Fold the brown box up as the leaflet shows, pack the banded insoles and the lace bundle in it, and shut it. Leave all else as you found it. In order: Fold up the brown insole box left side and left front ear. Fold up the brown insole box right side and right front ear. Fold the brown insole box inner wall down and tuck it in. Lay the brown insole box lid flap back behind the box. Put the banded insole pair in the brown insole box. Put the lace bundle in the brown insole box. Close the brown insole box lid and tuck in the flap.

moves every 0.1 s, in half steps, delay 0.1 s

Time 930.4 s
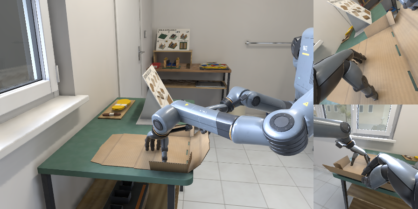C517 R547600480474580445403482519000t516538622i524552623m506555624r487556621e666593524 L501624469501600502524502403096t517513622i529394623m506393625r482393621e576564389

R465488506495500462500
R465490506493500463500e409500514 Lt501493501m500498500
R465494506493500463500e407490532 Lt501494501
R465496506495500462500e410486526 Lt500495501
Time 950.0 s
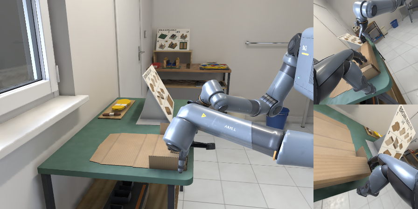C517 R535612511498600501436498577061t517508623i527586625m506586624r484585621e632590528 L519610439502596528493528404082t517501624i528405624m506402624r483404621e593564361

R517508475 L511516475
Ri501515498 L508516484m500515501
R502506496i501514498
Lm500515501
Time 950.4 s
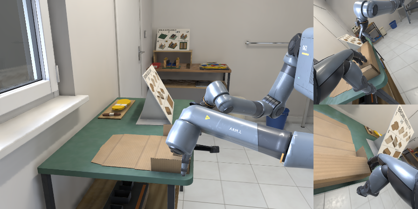C517 R538612507498600501436498577061t517508623i527586625m506585625r484585621e634591525 L520610435503596528492528404081t517501624i528405624m506403624r483404621e595564359

Lm500515501
R500508497499502498500 Lt500498500i500504500m500510501r500502500
Rm500481496 L499516498496500495500t500496500i499506500m500507500r500504500
Ri501513498 L497516502499498496500t500496500m500506500r500504500
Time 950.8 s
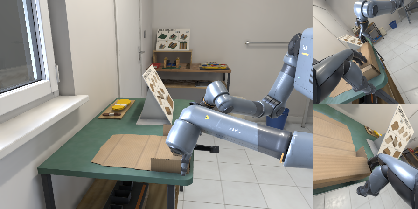C517 R538612507497600500437498577061t517508623i527586625m506585625r484585621e634591525 L520610435503596528492529404077t517499624i528408624m506404624r483406621e595564359

L492514506503498498500t500496500r500504500
L489512508508496497500t500495500i500504501m500508501r501506500
Rm500482496 L488510511510494497500t500490500i499506500m500513501r501510500
Ri501513498 L490510510512494499500t500496500m500512501r500504500
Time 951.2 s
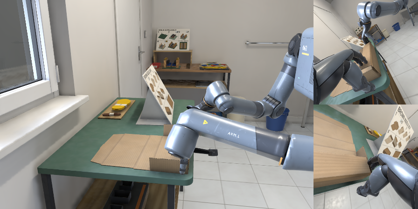C517 R538612507497600501437498577060t517508623i527585625m506584625r484585621e634591525 L519610438503593536495536407065t517493624i527413625m506409624r484413621e595566361

L491510509512496499500t500497500i500504500m500505501r500505500
Rm500483496 L493512507512496499500t500497500i500504500m500505500r500503500
L495512506509496499500i500503500m500505500
Ri501512498m500484496 L496510505506498498500m500502500
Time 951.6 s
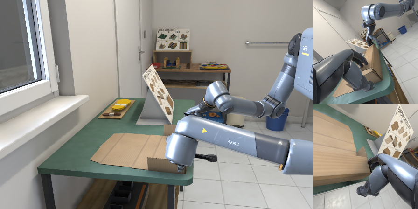C517 R538612507497600501437498577060t517508623i527585625m506584624r484585621e634591525 L518610440502589545497545411055t517489624i527419625m506415624r484418621e596569363

L498508504503498498500t500489499i500506500m500505500
Lt501481497i499512499m500507499
Rm500485497 Lt501480497m500508500
Ri501512499 Lt500508501i500496500m500503501
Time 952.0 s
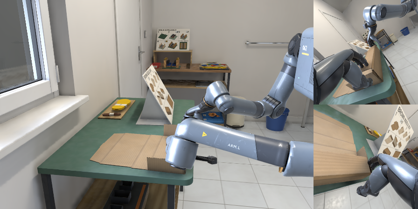C517 R538612507497600501437498577059t517508623i527585624m506584624r484585621e634591525 L517610441502588547498547412035t518472622i526424625m506418624r484419621e596569363

Lt499515502i501493500
Rm500486497 Lt499517502i501492500
Ri501512499 L497510500t500507500i500497500
R500506503 L497510500499500498500m500503500
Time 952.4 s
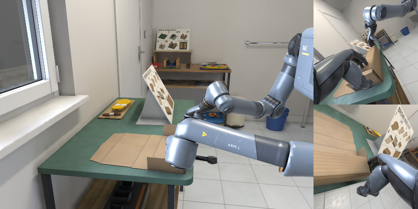C517 R538612507497600501437498577060t517508623i527585625m506584624r484585621e634591525 L517610440502588547498547412053t517487624i527418625m506417625r484419621e596569363

R501506504499494496500 L497510500506500498500i500501500m500504500e497500502
R503504508499484496500m500487497 L496508498514500495500i500501500
R503504508499478498500i501512499 L495506496515500494500m500505500
R503502510499478498500m500489498 L495506494516500495500m500505500
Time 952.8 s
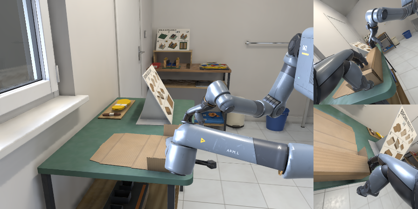C517 R539612507498600501430498572059t517508623i527585625m506582624r484585621e635591527 L517610440503584554498554416053t517488624i527418625m506417625r484419621e596570364

R504502512500476497500e515494534 L498504494515500497500m500505500
R505502516500474497500m500493499 L496504495512498496500
R506502518500474497500i501510499m500495499
R507502520502474499500m500497499
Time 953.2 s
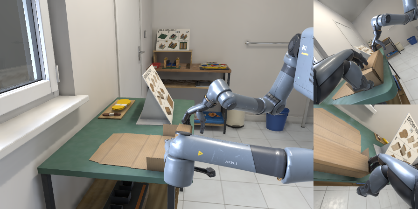C517 R540612510499600499416499555058t517508623i527589624m506577624r484585621e640589535 L517610440505578562500562422053t517488624i527419625m506419625r484419621e596572367

R505502516502476499500i501507500m500499500 Lm500504499
R502502513502482499500i500504500m500502500
R501500509i500502500m500504501 L499504498m500505499
Ri500500501m500507501
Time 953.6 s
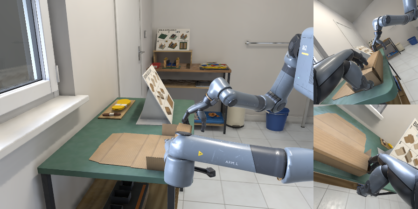C517 R541612512499600498409499542060t517508623i528591624m506578624r484585621e643588540 L517610440505578562500562422053t517488624i527419625m506418625r484419621e596572367

R500502503504500499500i500499500m500507501
Ri500498500 Lm500506499
Ri500498500
R500496503i500497500
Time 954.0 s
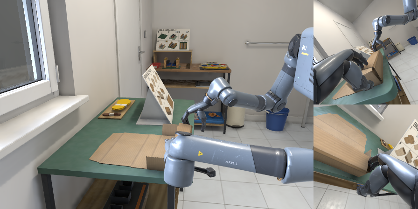C517 R541612512498600499409499542062t517508623i527590625m506585624r484585621e643588540 L517610440505578562500562422053t517488624i527419625m506418625r484419621e596572367

R498488504i500496500
R496482505i500497500
R495480506i500497500 Lm500506499
R496480508
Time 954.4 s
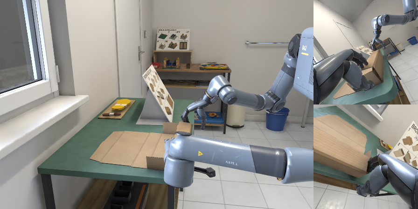C517 R540608513499600500409499542060t517508623i527586625m506585624r484585621e641588540 L517610440505578562500562422053t517488624i527419625m506419625r484419621e596572367

R497480510 Lm500506499
R499480513
R499478516
R498480514
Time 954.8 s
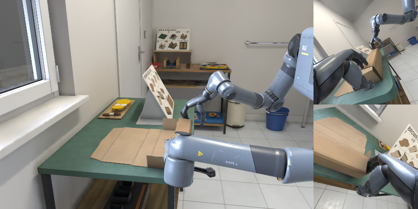C517 R540604516499600500409499542060t517508623i527584625m506585624r484585621e640587541 L517610440505578562500562422052t517488624i527419625m506420624r484419621e596572367

R499484508 Lm500503500
R500492503 Li500502500m500497501
R498498501 Li500503500m500495501
hold
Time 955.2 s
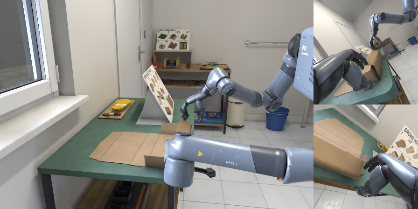C517 R539602517499600500409499542060t517508623i527584625m506585624r484585621e639587541 L517610440505578562500562422052t517488624i527417625m506421624r484419621e596572367

Li500504500
L500502500500500500500
Ri500501500 Li500505500m500499500
R502500499
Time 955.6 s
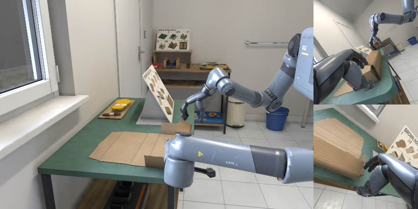C517 R539602517499600500409499542060t517508623i527584625m506585624r484585621e639587541 L517610440505578562500563422053t517488624i527417625m506420625r484419621e596572367

hold
R502500499 Li499506500
Lm500498500
hold
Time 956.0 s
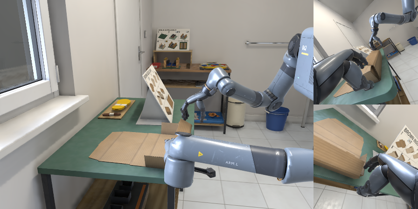C517 R540602517499600500409499542060t517508623i527585625m506585624r484585621e639587541 L517610440505578563500563422053t517488624i527418625m506420624r484419621e596572367

hold
R502486499 Li499507500
R503472493498498501500
R501472477497494510500 Lm500497500
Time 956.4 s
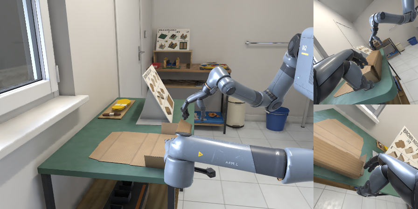C517 R540599516498600500409499542060t517508623i527585625m506585624r484585621e639587541 L517610440506578563500563422053t517488624i527418625m506420624r484419621e596572367

R496484461497490520500e512502503
R490494448497488527500 Li499508499
R487500441497486530500
R487502438495484531500
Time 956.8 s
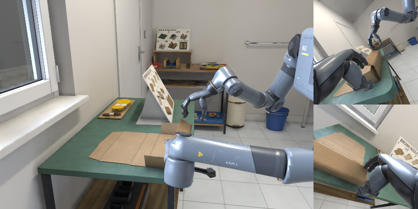C517 R538596505480598497408483534060t517508623i527585625m506585624r484585621e643588541 L517610440506578563500563422052t517488624i527418625m506420624r484419621e596572367

R488506439495484531500 Lm500496501
R488506442495484531500 Li499508500
R489506444497484530500 Li499509500
R489512451496486525500
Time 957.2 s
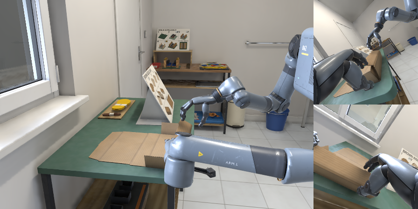C517 R535596493462592491410465525060t517508623i527585625m506585624r484585621e647589540 L517610440506578563500563422052t517488624i527418625m506420624r484419621e596572367

R487520462496490518500 Li499509499m500496501
R488526474498494511500e505502494 L497504500m500495501
R489528481e498502494 Li499510499
R490526490 Lm500495500
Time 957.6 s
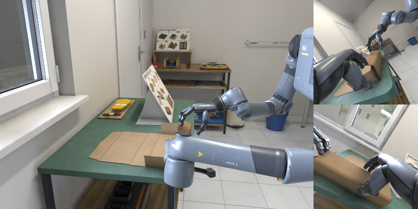C517 R532601485451587487413454519060t517508623i527585625m506585624r484585621e649590537 L517610440506578563500563422052t517488624i527418625m506420625r484419621e596572367

R493520493498500501500 L499502498
R498514497 L498488497i499510499
L496474498
L490462507494498499500i500496500m500502500
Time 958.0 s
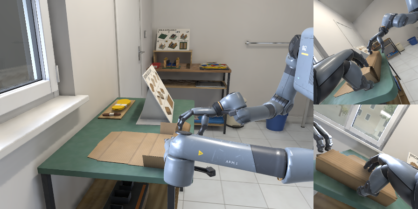C517 R531604484450586487414453519060t517508623i527585625m506585624r484586621e650591536 L516607439505578562500562422050t517488624i526428624m506415625r484419621e596571366

L484462519490496500500t500502500i501490501m500501500r500498500
Rr500498501 L473474544481494501500t500508500i501485501m500496500r499492500
L465488567471492501500t500513500i502483501m500489500r499487500
L458496578468490501500i501487500m500489500r499488500
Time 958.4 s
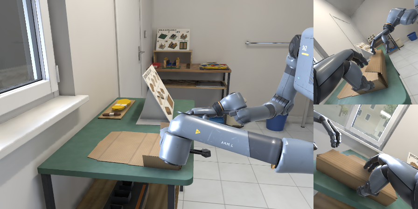C517 R532604484450586487414453519060t517508623i527585625m506585624r484586621e650591536 L512602446503585553503553415061t517492624i527416625m506414625r484414621e593569365

L458504578468490501500t500507500
Rr500497500 L461512573468490501500
L466520569468490501500t500503500i500497500m500497500r500498500e450472546
L471532563467490499500t500508500i501492500m500492500r499493500
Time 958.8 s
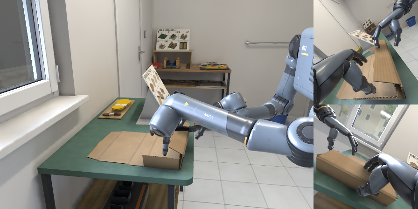C517 R531604484450586487414453519060t517508623i527585625m506585624r484586621e650590536 L502606463501596528510528405080t517502624i528405625m506405625r483405621e579562376

Rr500497500 L478542558466490497500t500511498i501492499m500488499r499492500
L480552551468490496500i501492498r499492500
L481558546470492497500m500495500r499494499
Rr500497500 L486558532480494497500
